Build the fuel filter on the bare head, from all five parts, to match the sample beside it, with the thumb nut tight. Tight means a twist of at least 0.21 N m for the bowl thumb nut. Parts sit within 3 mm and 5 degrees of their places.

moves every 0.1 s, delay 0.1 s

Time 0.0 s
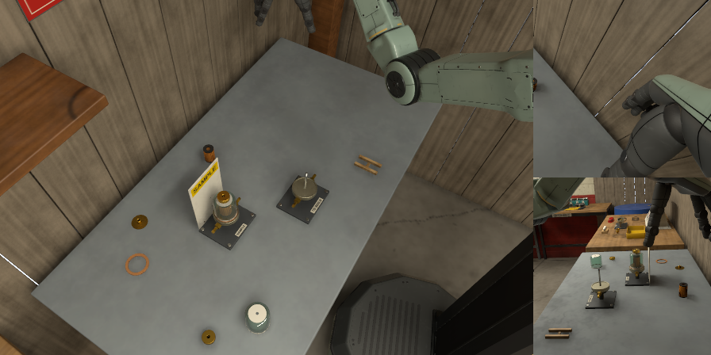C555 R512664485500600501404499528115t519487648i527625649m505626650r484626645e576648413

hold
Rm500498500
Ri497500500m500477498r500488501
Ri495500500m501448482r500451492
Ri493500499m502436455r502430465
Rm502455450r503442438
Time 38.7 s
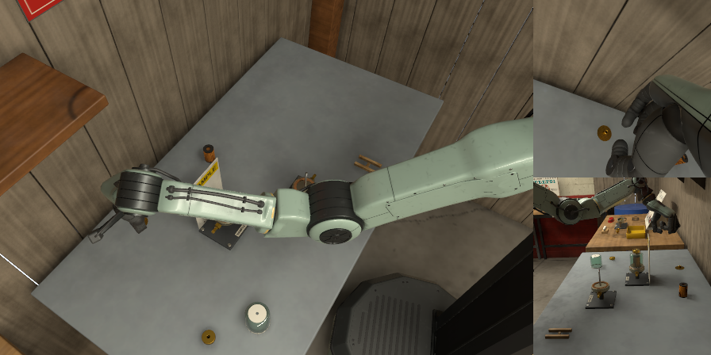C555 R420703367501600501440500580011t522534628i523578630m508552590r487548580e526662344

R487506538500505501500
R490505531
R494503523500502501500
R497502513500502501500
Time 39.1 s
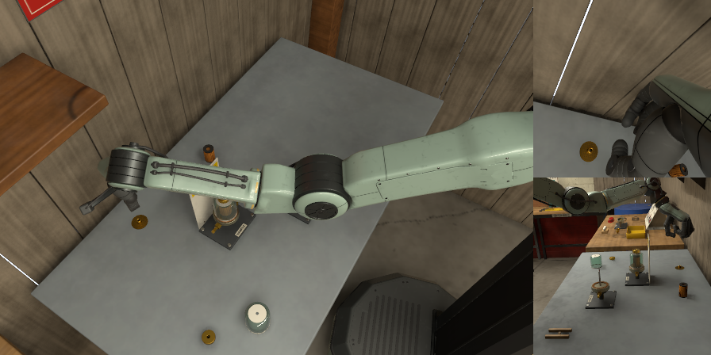C555 R416705380501600501444500583011t522534628i523578630m508552590r487548580e522653350

hold
hold
hold
R501502500
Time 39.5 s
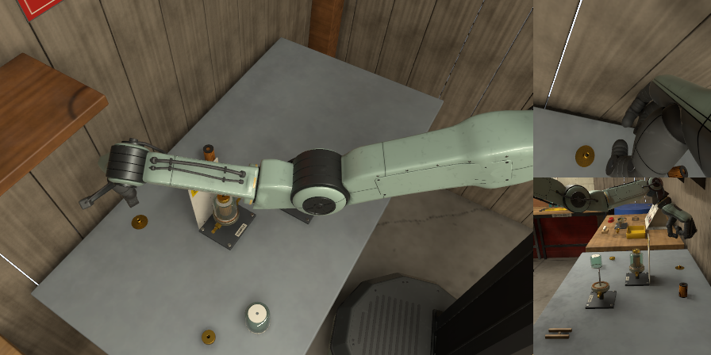C555 R415705382500600501445499584011t522534628i523578630m508552590r487548580e521653350

R501507500e501509500
R500515500e500517500
R500523500e500522500
R499527501e500522500
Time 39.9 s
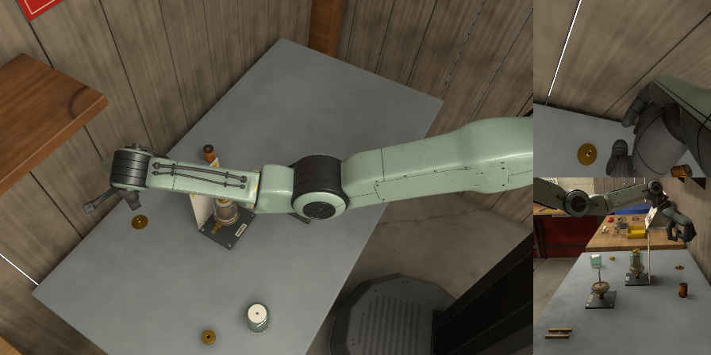C555 R416712381500600501445499584011t522534628i523578630m508552590r487548580e522659350

R500526501e500522500
R500522500e501522500
R500520500e500522500
R500520500e500522500
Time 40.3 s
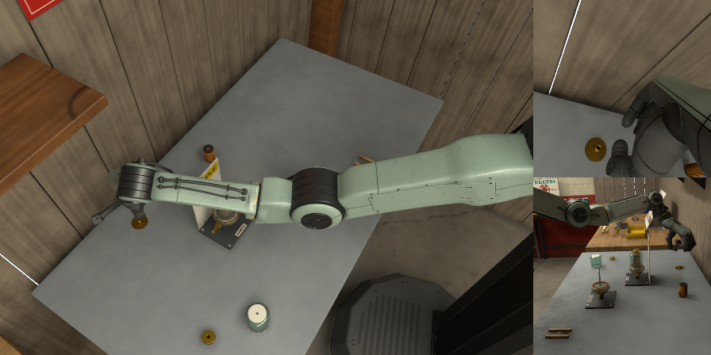C555 R416722382500600501445499584011t522534628i523578630m508552590r487548580e522669351

R500519500e500522500
R500515500e500521500
R500508500
hold
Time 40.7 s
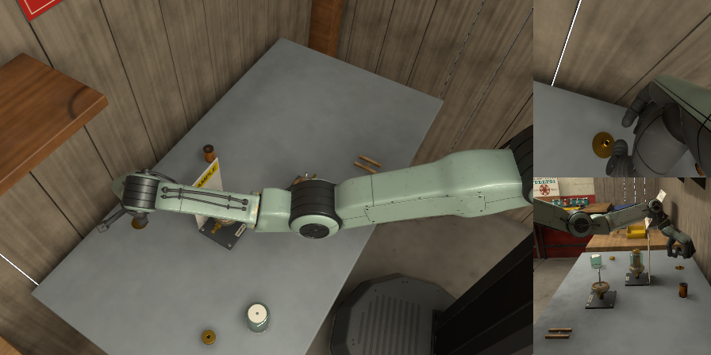C555 R415729382500600501445499584011t522534628i523578630m508552590r487548580e522677350

hold
hold
hold
hold
R500501500
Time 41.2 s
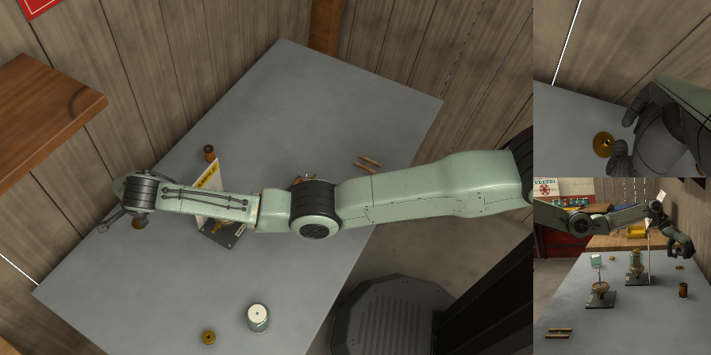C555 R415729382500600501445499584011t522534628i523578630m508552590r487548580e522676351

R500503500
R500505500
R500506500
R500506499
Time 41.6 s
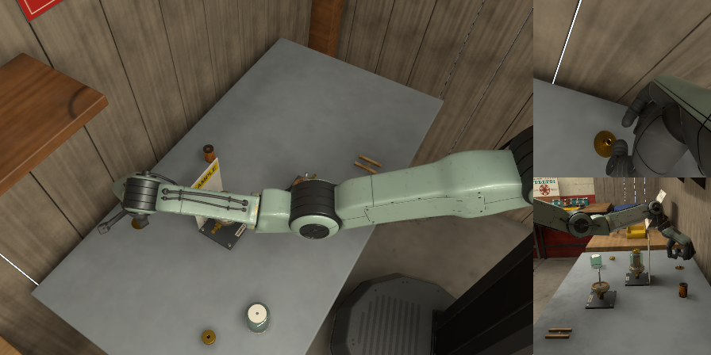C555 R415731382500600501445499584011t522534628i523578630m508552590r487548580e522676351

R500506499
R500505500
R500505500
R500505500
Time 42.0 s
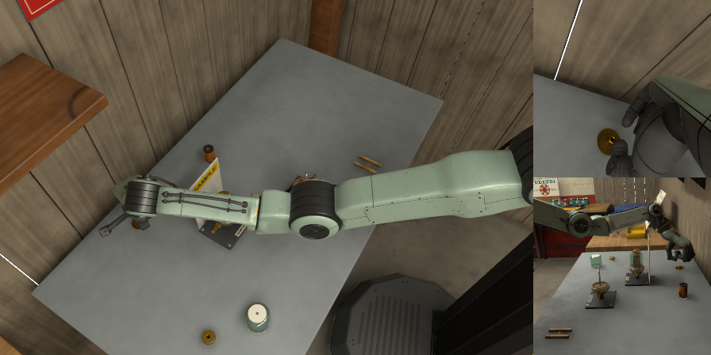C555 R415733381500600501445499584011t522534628i523578630m508552590r487548580e522676350

R500506500
R500506500
R500505500
R500505500
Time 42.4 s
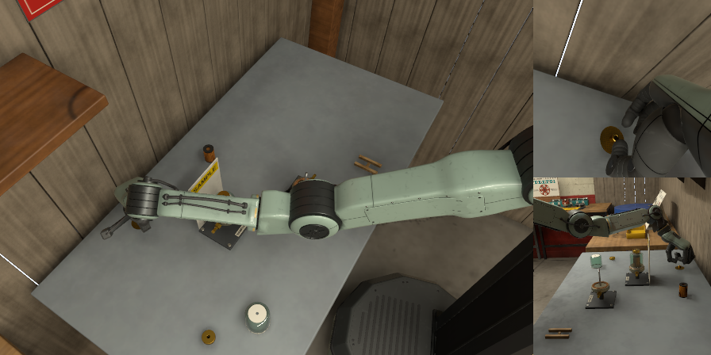C555 R415736381500600501445499584011t522534628i523578630m508552590r487548580e521676350

R500505500
R500506500
R500505500
R500504500
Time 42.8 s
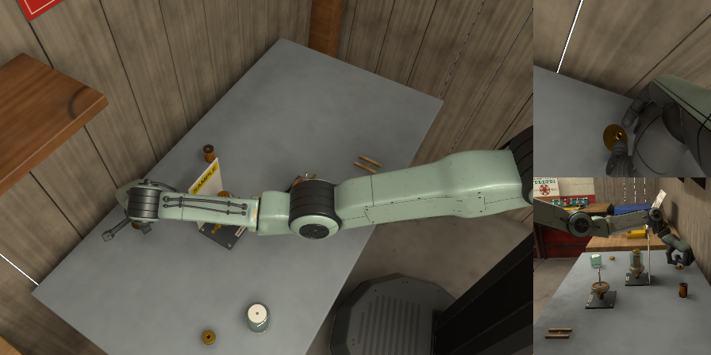C555 R415738381500600501445499584011t522534628i523578630m508552590r487548580e521676350

R500504500
R501504500
hold
R500502500
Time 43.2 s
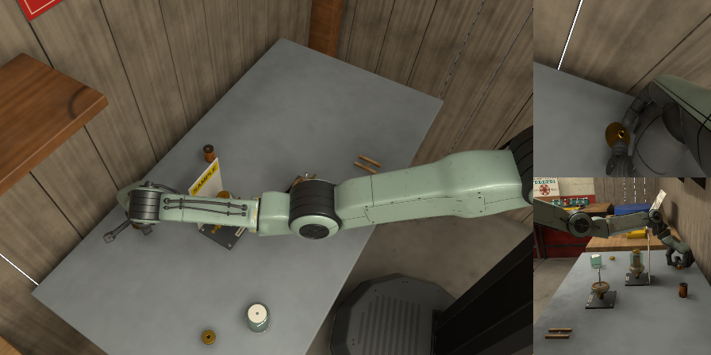C555 R416740381500600501445499584011t522534628i523578630m508552590r487548580e522676350

hold
R500501500
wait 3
Rt500503500i500496500
Rt500505500i500495500
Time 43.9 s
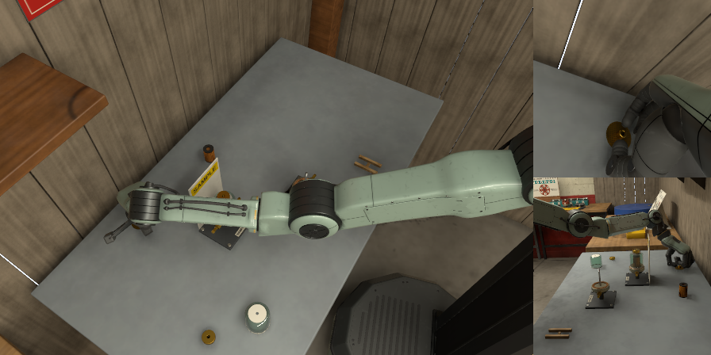C555 R415740381500600501445499584011t522534628i523578630m508552590r487548580e521676350

Ri501495500
Ri501495500
Ri501495500
Rt500501500i500495500
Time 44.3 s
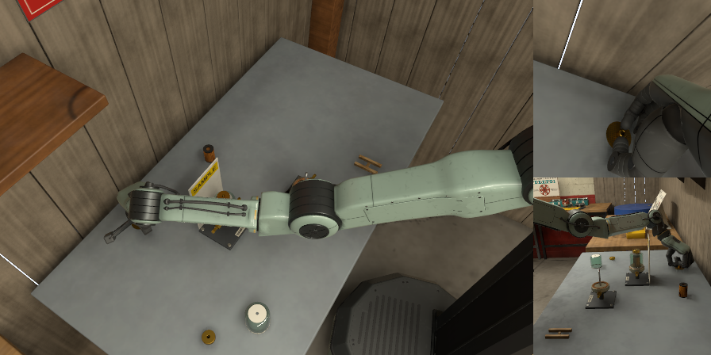C555 R415740381500600501445499584003t522539628i524571631m508552590r487548580e521676350

Rt500502500i500495500
Rt500499500i500499500
Rt500501499i500498499m500500499r500500499
R500501500t501504498i501497497m500500496r500500496
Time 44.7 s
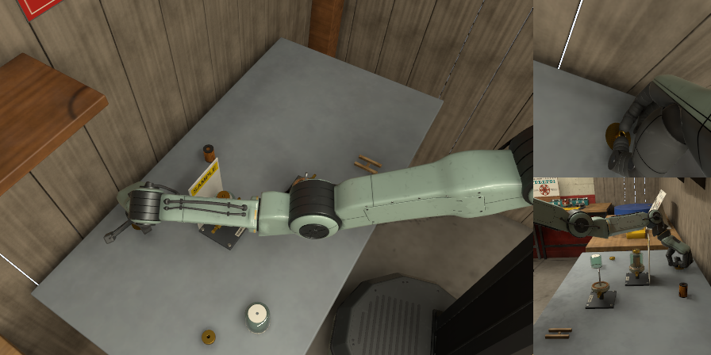C555 R415740381500600501445499584002t522539629i524568631m508552590r487548580e521676350

Rt501506498i501495497
Rm500500496r500500496
Rt500506498i501495498m500500496r500500497
Rm500500496r500500497
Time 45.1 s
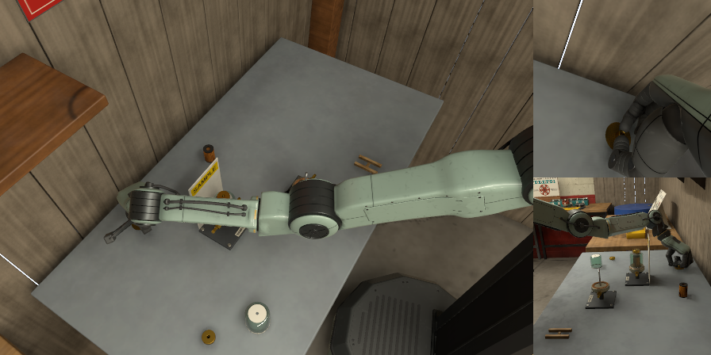C555 R415740381500600501445499584000t523541628i525567630m508552585r487548576e521676350

Rm500500496r500500497
Rm500500496r500501497
hold
R500499500m500500497r500501497
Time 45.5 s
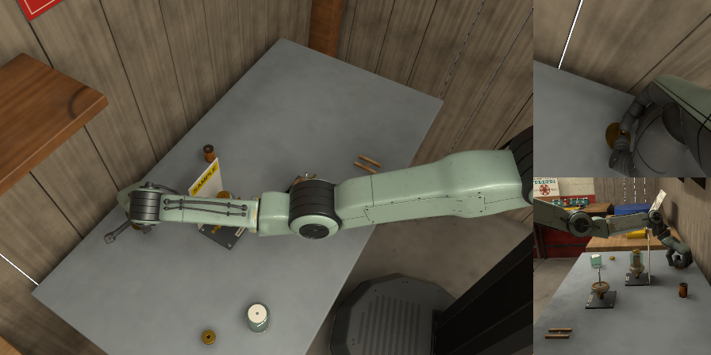C555 R415740381500600501445499584000t522541628i525567630m508553580r487549572e521676350

R500497500
R500495500i501494497m500501497r500501497
R500492500
R500490500
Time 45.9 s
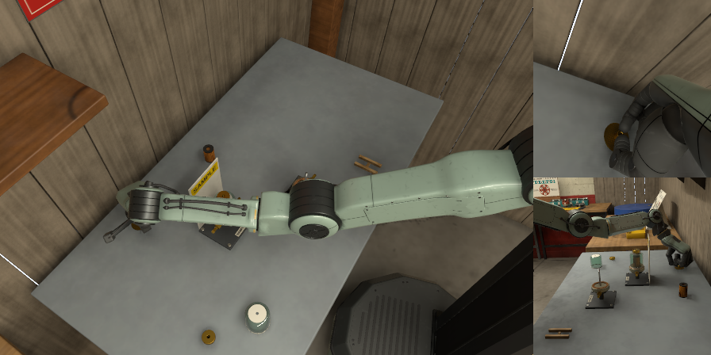C555 R415739381500600501445499584000t522542628i525566630m508553576r487550568e521676350

R500490500t501505498i501494498r500502499
R500490500
R500490500
R500493500
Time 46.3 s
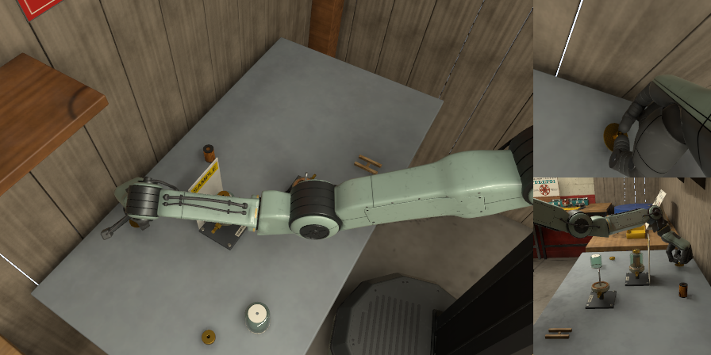C555 R415734381500600501445499584000t522541628i525566631m508554576r487552567e522677350

hold
R500499501
hold
hold
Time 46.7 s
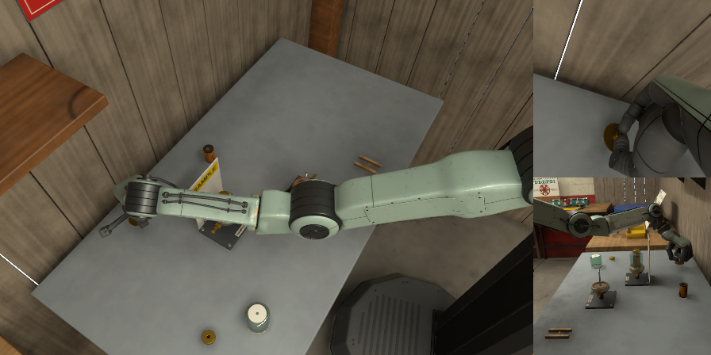C555 R415733382500600501445499584000t522541628i525566631m508554576r487552567e522676350

R500498500
R500492499e500493500
R500483499e500484500
R500476500e500479500
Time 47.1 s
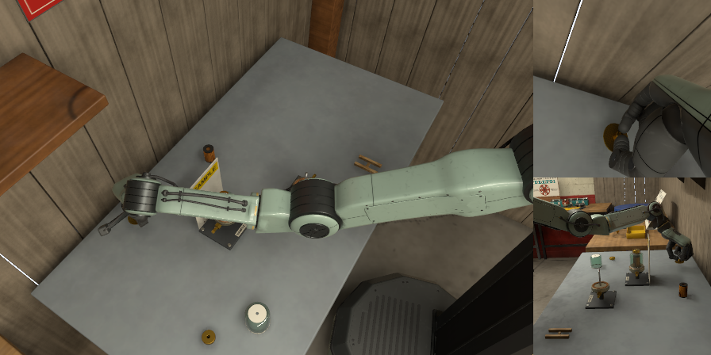C555 R415729381500600501445499584000t522541628i525566631m508554576r487552567e522673350

R501474500e500480500
R500478500e500480500
R500482500e500481500
R500482500e500481500
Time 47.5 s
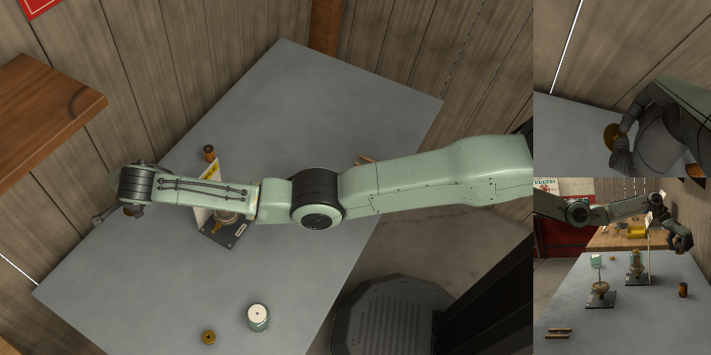C555 R415719381500600501445499584000t522541628i525566631m508554576r487552567e521664350

R500481500e500481500
R501483500e500482500
R501483500e501482500
R500487500e500481500
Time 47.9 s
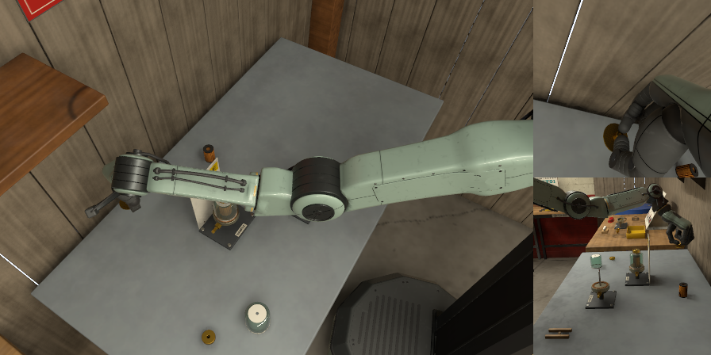C555 R416711381500600501445499584000t522541628i525566631m508554576r487552567e522656350

R500493500e500487500
Re500497500
hold
hold
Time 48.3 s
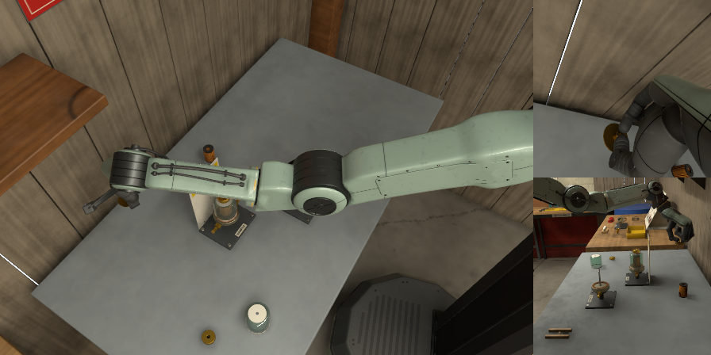C555 R416709381500600501445499584000t522541628i525566631m508554576r487552567e522653350

hold
R502498494500499500500
R504497486500498500500
R507495478500497500500
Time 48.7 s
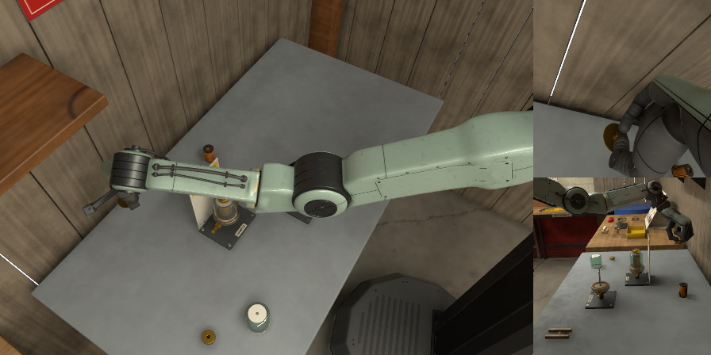C555 R416709379500600501444499583000t522541628i525566631m508554576r487552567e523656349

R510493473500496500500
R514493468500496500500
R516492466500496500500
R518491465500495499500
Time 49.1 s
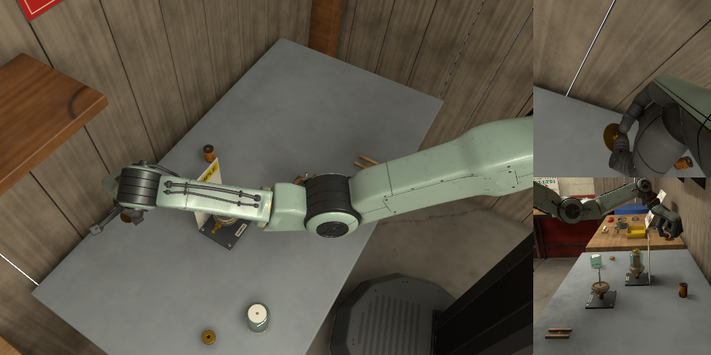C555 R422705365499600501439498579000t522541628i525566631m508554576r487552567e529666343

R520491466500494499500
R523492468500494499500
R526492470500494499500
R529492473499494499500
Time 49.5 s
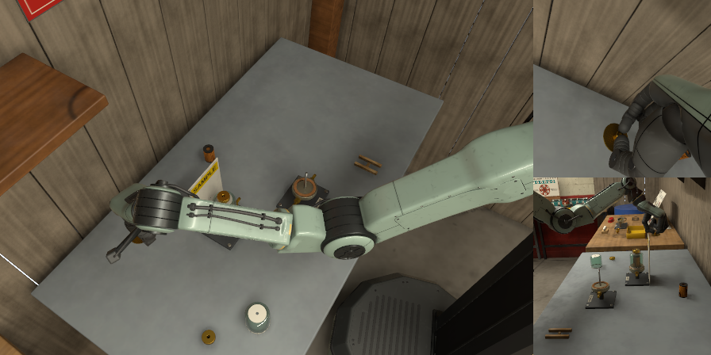C555 R432701351499600502432498573000t522541628i525566631m508554576r487552567e537675337

R533493477499494499500
R537495483500495499500
R539497489500495499500
R540498495500495498500
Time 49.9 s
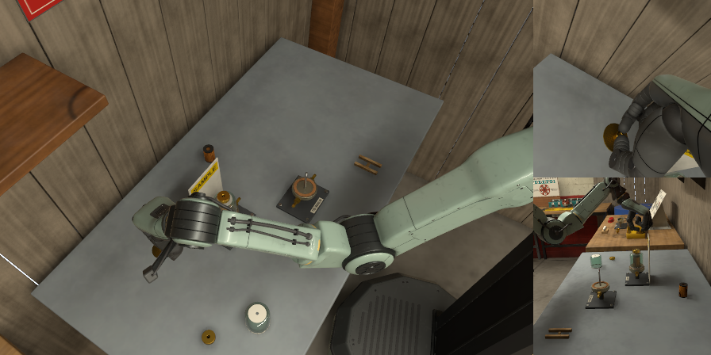C555 R447699342498600501426498567000t522541628i525566631m508554576r487552567e548685334

R541498501500495498500
R540498505500495499500
R540499507500496499500t502506498
R540500509500496499500
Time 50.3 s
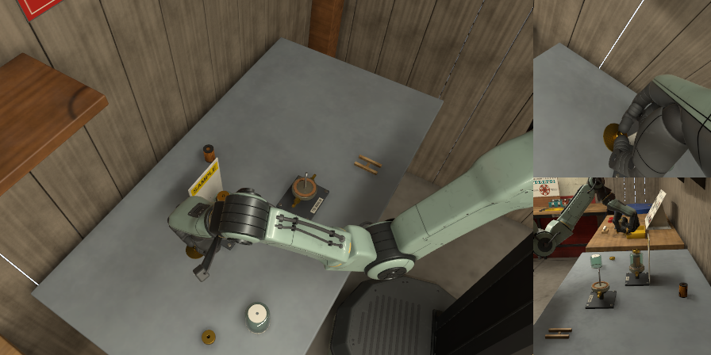C555 R465698343498600502421498562000t522541628i525566631m508554576r487552567e560694336

R540499511500497498500
R539499514500497498500
R538499516500497499500
R537499517499497499500
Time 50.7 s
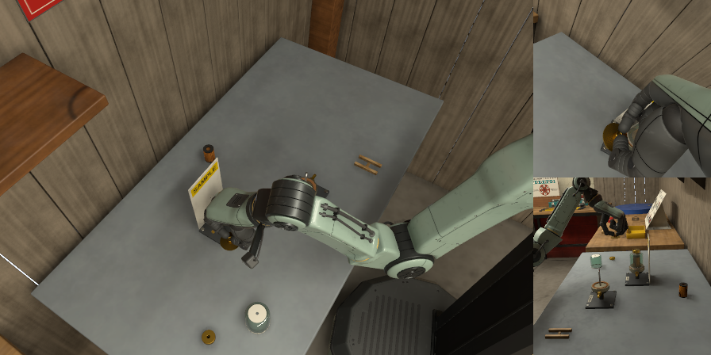C555 R483698349499600501418498558000t523542629i525566631m508554576r487552567e573701339

R535499519500497499500
R533500523500498499500
R531501527500499499500
R529501530500499499500
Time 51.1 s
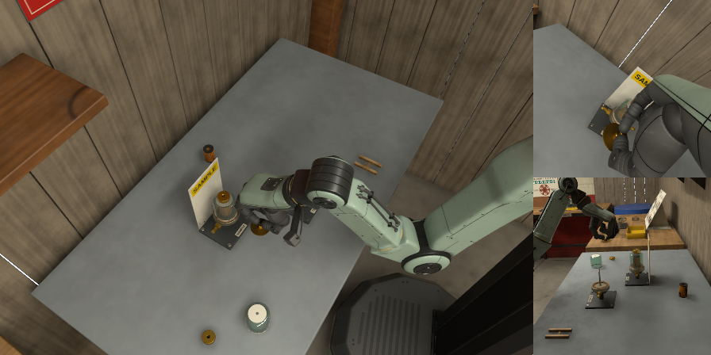C555 R498697358499600501416498555000t523542629i525566631m508554576r487552567e584705343

R527501532500499499500
R524502534500499499500
R522503534501499499500
R521503534
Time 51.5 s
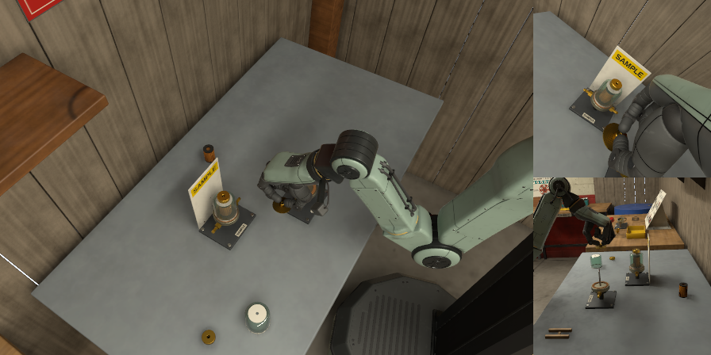C555 R509698373499600501415499553000t523542629i525566631m508554576r487552567e592706347

R521503535500499500500
R521503536
R519505535
R516507531
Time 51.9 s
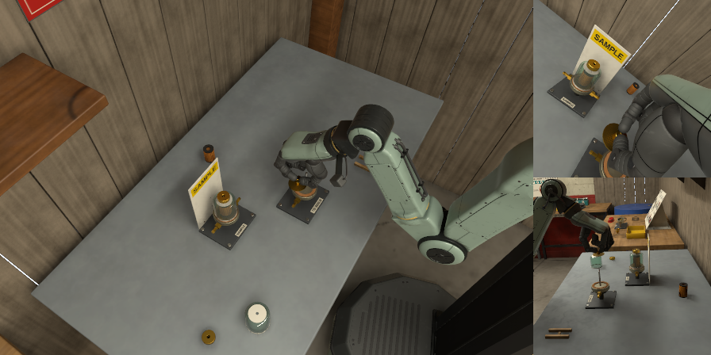C555 R518700389499600500415499552000t523542629i525566631m508554576r487552567e597707350

R512509526
R509510520
R506509514
R503505507
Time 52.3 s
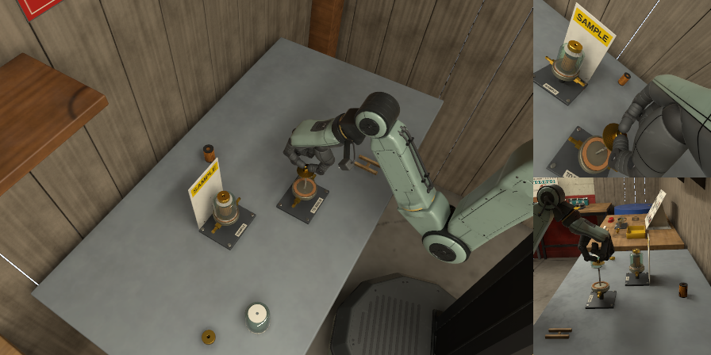C555 R523704398499600500415499552000t523542629i525566631m508554576r487552567e601708351

R500501502
hold
hold
hold
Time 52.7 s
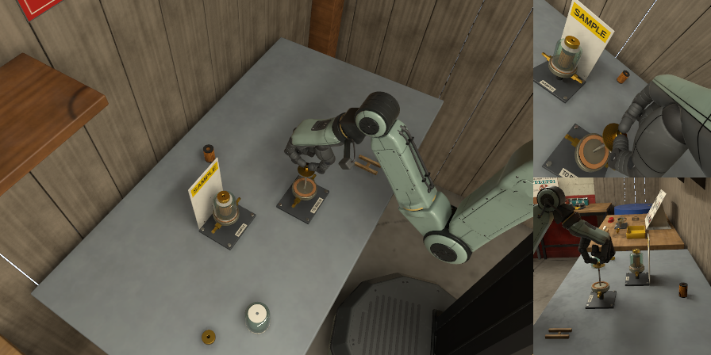C555 R523704398499600501415499552000t523542629i525566631m508554576r487552567e601708351

R501501500
R501503500
R500504500
R500504499
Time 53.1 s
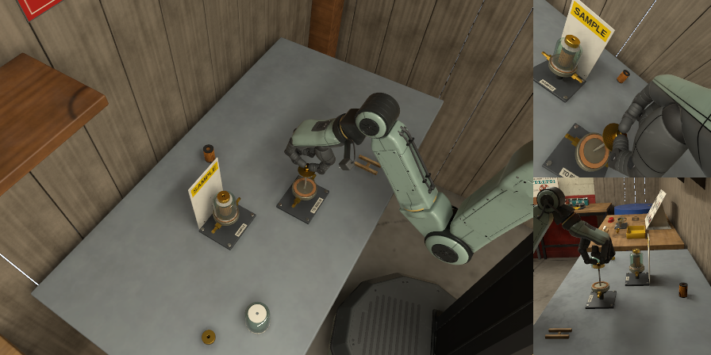C555 R523705398499600501415499552000t523542629i525566631m508554576r487552567e602708350

R500504499
R500504500
R500503501
R501502500
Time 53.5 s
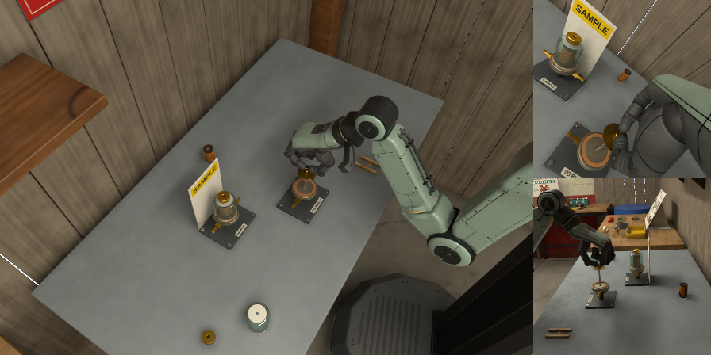C555 R523707398499600501415499552000t523542629i525566631m508554576r487552567e603708349

hold
R500501500
hold
R500501500
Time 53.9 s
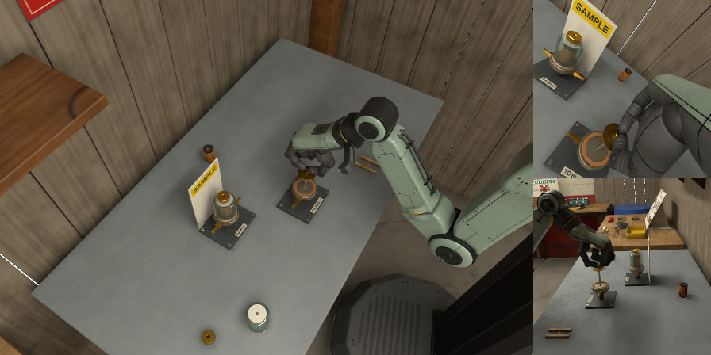C555 R523708398499600501415499552000t523542629i525566631m508554576r487552567e603708349

R500502500
hold
R500501500
R500501500
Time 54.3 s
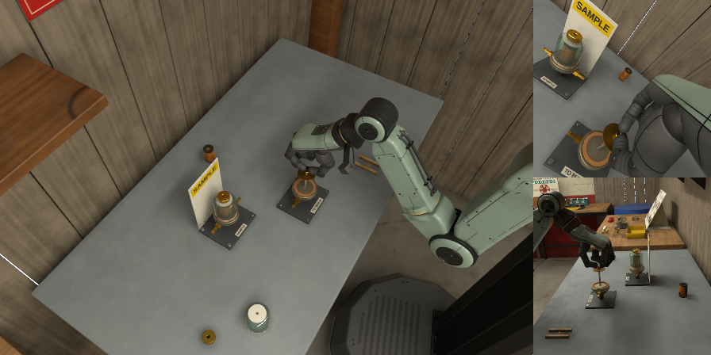C555 R523708398499600501415499552000t523542629i525566631m508554576r487552567e604708348

R500502500
R500502500
R500502500
R500502500
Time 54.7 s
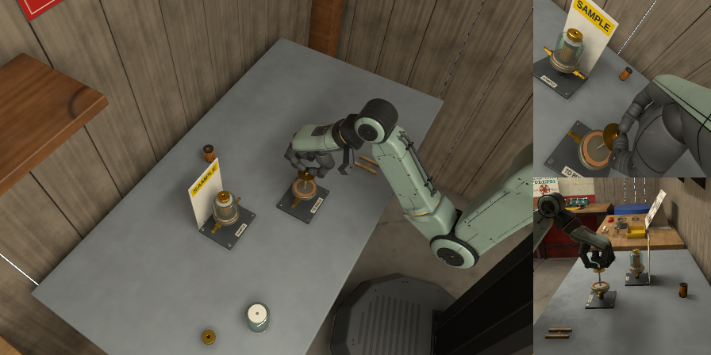C555 R523709398499600501415499552000t523542629i525566631m508554576r487552567e604708348

R500502500
R500502500
hold
hold
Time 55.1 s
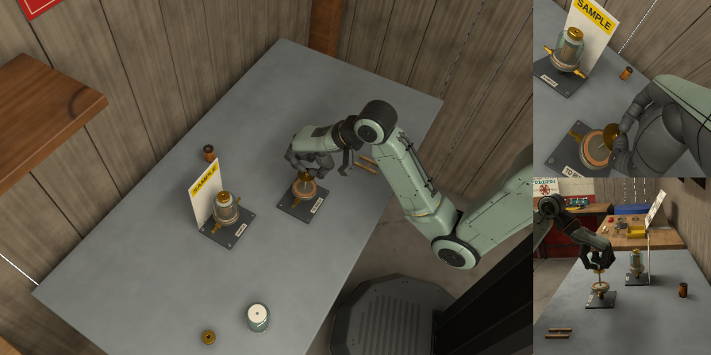C555 R523710398499600501415499552000t523542629i525566631m508554576r487552567e605708348

hold
Rt500505498i501496498
R500501500t499504498i500497498
R500502500t500503498m500500501r500499501
R500502500i500498498m500500502r500499502
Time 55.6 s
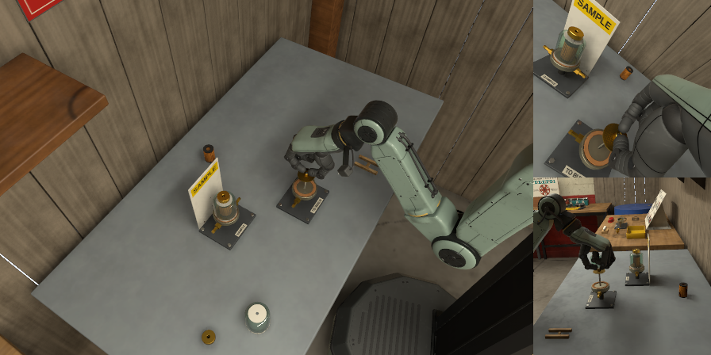C555 R523710398499600501415499552000t523542629i525566631m508554576r487552567e605708347

Rr500499502
R500501500t500502499i500498499m500500502r500499502
R500502500m500500502r500499502
R500502500m500500503r500499502
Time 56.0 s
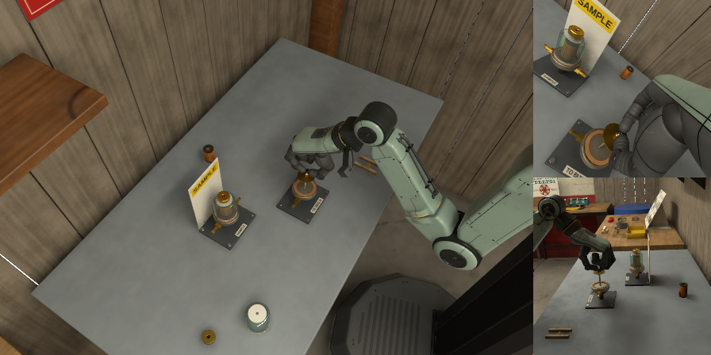C555 R523711398499600501415499552000t523542628i525566631m508553578r487550570e606708347

R500502500
Rr500500501
R500502500m500499501r500500501
R500504500
